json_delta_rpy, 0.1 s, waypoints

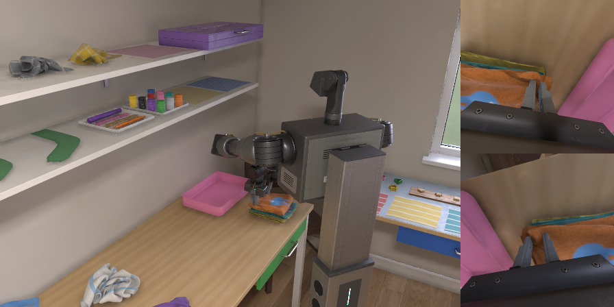R 630 -48 73, -3 20 -98, -77 -63 -11, 22. L 534 68 74, 19 -6 -98, 77 63 12, 8. Base. Camera -1193 961 1152, 85 -37 -38, -39 -92 2

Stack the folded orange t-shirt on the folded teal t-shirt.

{"right": {"position": {"x": 5.0, "y": 6.4, "z": 2.7}, "rotation": {"roll": -0.3, "pitch": 0.0, "yaw": 0.0}, "grip": 0.27}, "left": {"position": {"x": 8.0, "y": 7.9, "z": 2.6}, "rotation": {"roll": -0.7, "pitch": 0.0, "yaw": 0.0}, "grip": 0.27}, "base": {"forward": -0.7, "left": 0.0, "turn_left": 0.0}}
